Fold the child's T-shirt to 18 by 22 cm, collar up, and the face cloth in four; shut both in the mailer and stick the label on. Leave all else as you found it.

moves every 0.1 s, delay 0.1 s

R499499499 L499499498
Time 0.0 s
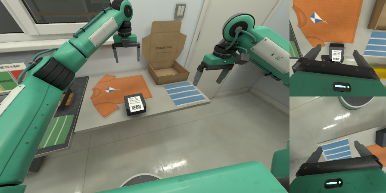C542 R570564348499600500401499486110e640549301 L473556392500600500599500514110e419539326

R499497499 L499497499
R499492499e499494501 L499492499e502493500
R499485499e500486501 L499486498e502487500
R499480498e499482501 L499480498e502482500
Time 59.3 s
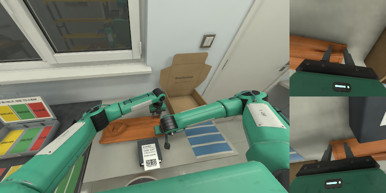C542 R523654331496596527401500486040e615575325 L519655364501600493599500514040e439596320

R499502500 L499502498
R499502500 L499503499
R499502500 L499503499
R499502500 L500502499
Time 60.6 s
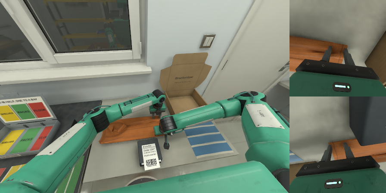C542 R523657332497596527401500487036e614577326 L519657364501600494599500514040e439597320

R500502499
R500502499500500500490 L498502499500500500490
R500502499500500500490 L498502499500500500490
R500502499500500500496 L498503499500500500503
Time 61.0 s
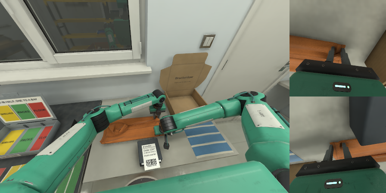C542 R523656332496596527401500487027e614577325 L519657364502600494599499514021e439597320

R500502499500500499503
R499502499500500499490 L499502499500500501490
R499502499500500500490 L499502499500500501490
hold
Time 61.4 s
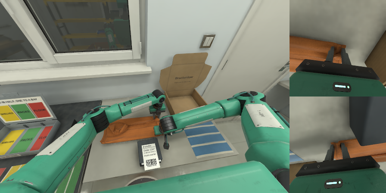C542 R523656332497596527401500487018e614577326 L519657364501600494599499514020e439597320

hold
R500502499499500500493 L498503499500500500493
R500502499499500499493
R500503499500500499500 L498502499
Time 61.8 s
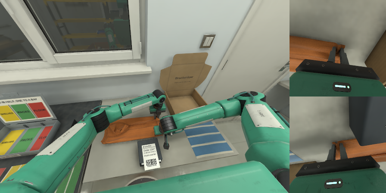C542 R523656332496596527401500487013e614577325 L519657364501600494599500514013e439597320

hold
R500502499
hold
hold
L499503499
hold
L498502499
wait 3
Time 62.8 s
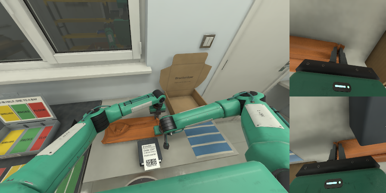C542 R523656332497596527401500487007e614577326 L519657364501600494599500514008e439597320

L499503499
hold
hold
hold
L498502499
hold
hold
L499503499
hold
hold
hold
L498502499
hold
hold
hold
L499503499
hold
hold
hold
R500503499
hold
L499502499
R500502499
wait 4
L498503499
R500503499
hold
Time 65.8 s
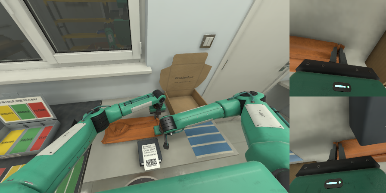C542 R523657332497596527401500487007e614577326 L519657364501600494599500514008e439597320

R500502499
hold
L499502499
hold
hold
hold
R500503499
hold
R500502499 L499503499
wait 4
L498502499
R500503499
hold
hold
R499497499 L498496499
R499491499 L498490499499500500500
R498487499 L497486499
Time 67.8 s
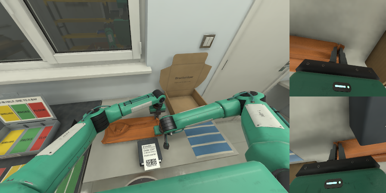C542 R523656332497596527401500487006e614577325 L519657363501600494599500514007e439597320

R497484498 L496483499
R496483498 L495482498
R495483498 L495481498
R494482498 L494481499
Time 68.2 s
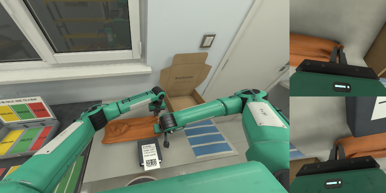C542 R522650332497596527401500487006e614574326 L518650363501600493599500513007e437595320

R493482498 L493481499
R491482498 L491481498
R490481498 L489481497
R487480497 L487480497
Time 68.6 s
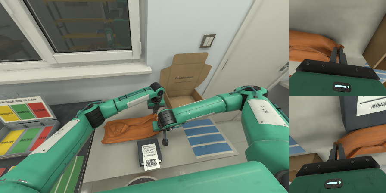C542 R519642331497596527401500487006e611570328 L515642363501600493599500514007e433592322

R485480497 L485480497
R482480497 L483481497499500500500e485490503
R481481496 L481481496
R480482497 L480481496
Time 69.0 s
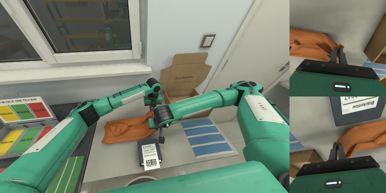C542 R513634330497596527401500487006e605567332 L509634362501600493599500514007e427589323

R479484496 L479483496
R477484496500500499500e474489513 L478484495500500499500
R476483496501500498500e470490513 L476484495500500498500
R474483496501500498500e468490512 L473483496500500498500
